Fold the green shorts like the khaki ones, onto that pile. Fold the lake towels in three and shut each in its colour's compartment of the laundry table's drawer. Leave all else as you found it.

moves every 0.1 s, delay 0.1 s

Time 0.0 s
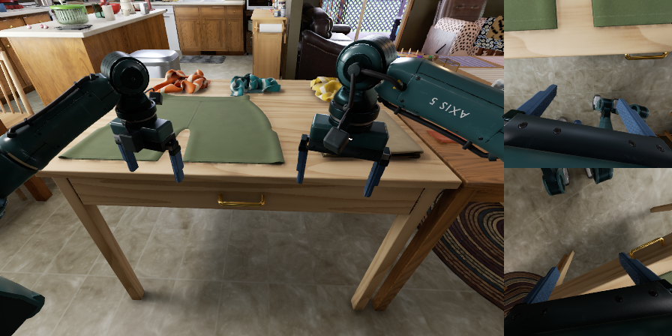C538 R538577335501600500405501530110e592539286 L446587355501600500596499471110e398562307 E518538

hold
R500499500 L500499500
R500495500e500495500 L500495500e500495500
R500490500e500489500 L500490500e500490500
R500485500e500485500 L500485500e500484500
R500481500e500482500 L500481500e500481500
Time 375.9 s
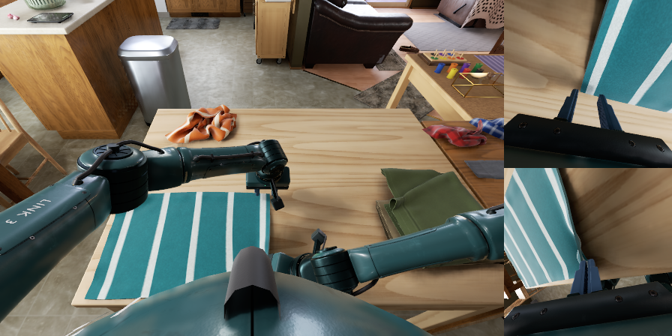C548 R510649298457587522586547481003e602571291 L510650359499597526400499498036e451569306 E500548

L500510502
L500510503
hold
L500502500
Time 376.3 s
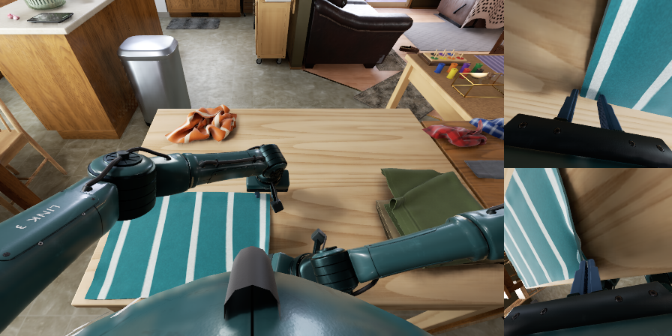C548 R510649298457587522586547481003e602571291 L510653360499597526400499498036e453571305 E500548

hold
hold
hold
L500501500
L500502500
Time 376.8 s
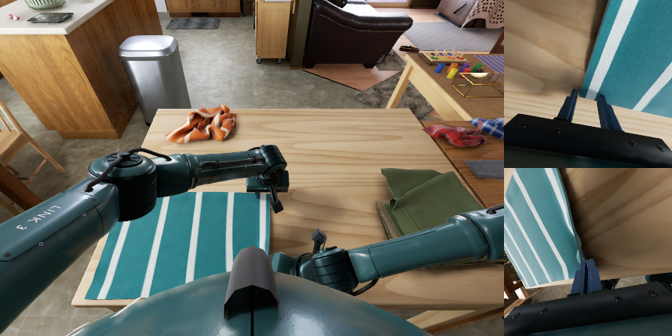C548 R510649298457587522586547481003e602571291 L510653360499597526400499498036e453571305 E500548

L500503501
L500503501
L500503501
L500503501
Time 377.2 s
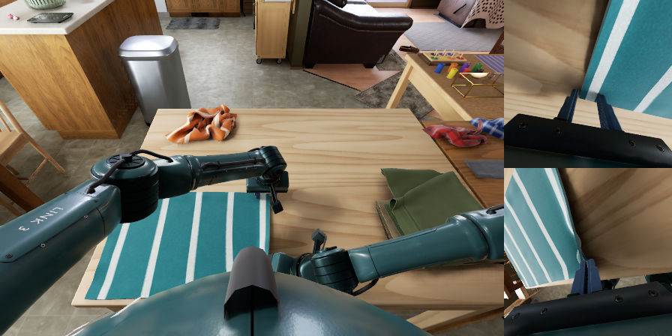C548 R510649298457587522586547481003e602571291 L510654360499597526400499498036e454572305 E500548

hold
L500503501
hold
L500503500500500499496
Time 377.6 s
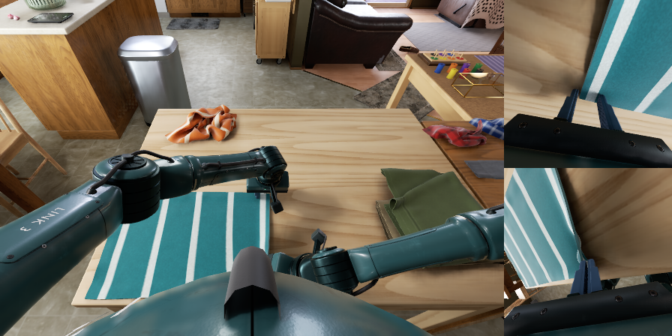C548 R510649298457587522586547481003e602571291 L510655360498597526400499498036e455572305 E500548

hold
L499503500500500499493
hold
L499503500499500500496
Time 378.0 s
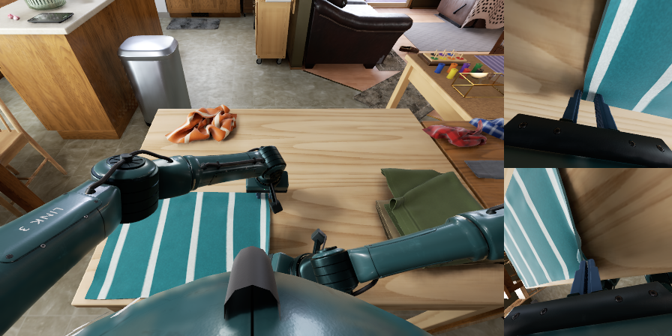C548 R510649298457587522586547481003e602571291 L509655360499597526400499498026e454572305 E500548

L498503500
L497503500500499500493
hold
L497503500500500500495
